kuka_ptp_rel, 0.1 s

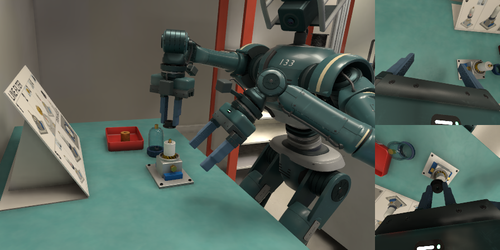R joints 99 0 -85 66 -85 98 -155, 495 55 164, 2 0 -100, -67 74 -2, 26. L joints 47 62 -34 126 -123 79 37, 496 258 150, 67 -15 -73, -22 -98 0, 110. Torso joints 353. Base. Camera 778 801 405, -39 -87 -30, -92 39 6

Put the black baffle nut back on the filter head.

R: PTP_REL {A1 -0.57, A2 -0.61, A3 -0.24, A4 -0.67, A5 -0.10, A6 -0.25, A7 -2.21}
R: GRIP(0.0)
L: PTP_REL {A1 -0.04, A2 0.04, A3 0.02, A4 -0.02, A5 0.02, A6 -0.05, A7 -0.02}
